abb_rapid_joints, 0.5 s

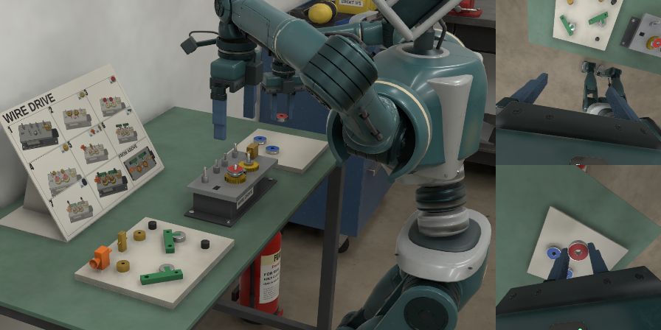R joints 93 66 -101 91 -89 82 -107, 472 -401 69, 0 0 -100, -75 -66 0, 36. L joints 7 123 24 123 -46 94 -140, 286 303 320, 0 0 -100, 0 -100 0, 110. Torso joints 405. Base. Camera -234 1415 791, 37 -83 -41, -91 -42 3
T_ROB_R: MoveAbsJ [92.8,66.2,-100.7,90.7,-89.0,81.9,-107.4], vmax, fine, tool0;
T_ROB_R: g_MoveTo 35.5;
T_ROB_L: MoveAbsJ [6.6,123.5,23.6,122.9,-45.6,93.9,-140.1], vmax, fine, tool0;
T_ROB_L: g_MoveTo 110.0;
Set_torso [405.2];
Set_base [0.0,0.0,0.0];

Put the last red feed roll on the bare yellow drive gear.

T_ROB_R: MoveAbsJ [94.1,66.3,-100.6,90.9,-88.5,83.2,-107.3], vmax, fine, tool0;
T_ROB_R: g_MoveTo 0.0;
T_ROB_L: MoveAbsJ [6.6,123.4,23.6,123.1,-45.7,93.9,-140.1], vmax, fine, tool0;
